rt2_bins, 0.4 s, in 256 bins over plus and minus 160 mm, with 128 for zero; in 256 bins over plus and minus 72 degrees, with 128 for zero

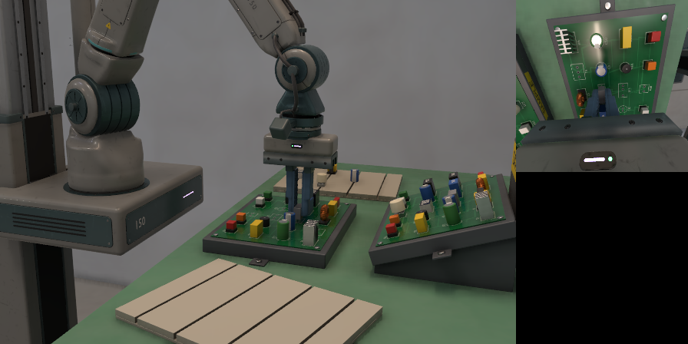R 470 -67 48, 0 1 -100, -100 1 0, 11. Camera 699 -937 327, -32 92 -24, 94 33 1

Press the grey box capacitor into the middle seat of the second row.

0 128 128 122 128 128 128 255
